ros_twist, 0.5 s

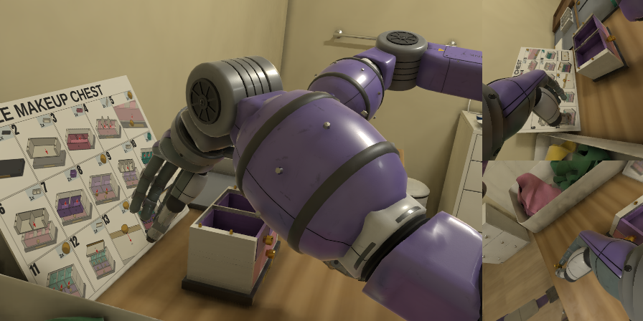R 395 115 92, -79 18 -58, 52 68 -51, 2, tips 15 35 124, 16 58 125, 7 45 63, -11 43 56. L 649 240 159, 38 18 -91, -42 91 0, 30, tips 15 -24 124, 21 -69 125, 4 -69 125, -13 -70 122. Base. Camera 419 728 426, 24 -92 -32, -95 -28 9

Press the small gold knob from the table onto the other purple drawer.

right_twist: {linear: {x: 0.020, y: -0.029, z: 0.006}, angular: {x: -0.18, y: 0.29, z: -0.60}}
right_gripper: {position: 0.000}
right_thumb: {thumb_x: 0.000, thumb_y: 0.000, thumb_z: 0.000}
right_index: {index_x: 0.000, index_y: 0.000, index_z: 0.000}
right_middle: {middle_x: 0.000, middle_y: 0.000, middle_z: 0.000}
right_ring: {ring_x: 0.000, ring_y: 0.000, ring_z: 0.000}
left_twist: {linear: {x: 0.000, y: 0.000, z: 0.000}, angular: {x: 0.00, y: 0.00, z: 0.00}}
left_gripper: {position: 0.030}
left_thumb: {thumb_x: 0.000, thumb_y: 0.000, thumb_z: 0.000}
left_index: {index_x: 0.000, index_y: 0.000, index_z: 0.000}
left_middle: {middle_x: 0.000, middle_y: 0.000, middle_z: 0.000}
left_ring: {ring_x: 0.000, ring_y: 0.000, ring_z: 0.000}
cmd_vel: {linear: {x: 0.000, y: 0.000}, angular: {z: 0.000}}
